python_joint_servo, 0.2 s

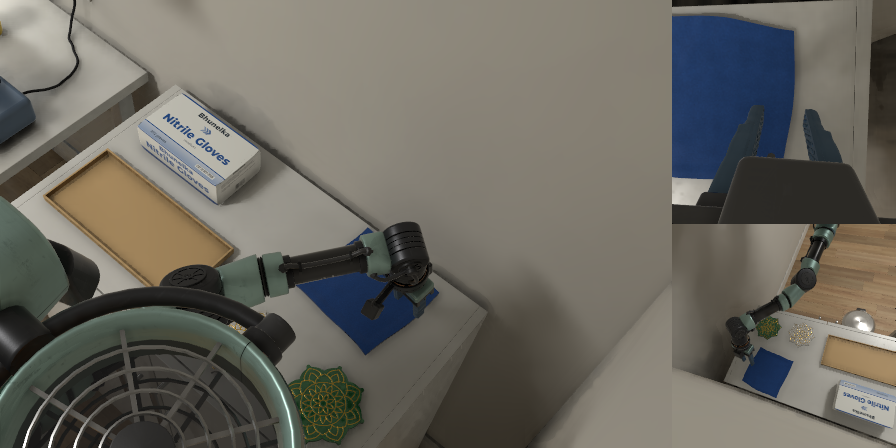R joints 0 73 62 44 -51 -83 -30, 664 -195 68, 24 -3 -97, -13 -99 0, 35. Torso joints 544. Camera 49 -432 1233, 47 31 -83, 64 -77 8
arm.servo_j([-0.007, 1.278, 1.091, 0.760, -0.899, -1.452, -0.522])
arm.gripper.move(0.035)
torso.move(0.544)

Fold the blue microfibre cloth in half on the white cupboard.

arm.servo_j([-0.008, 1.284, 1.088, 0.766, -0.900, -1.461, -0.523])
torso.move(0.522)
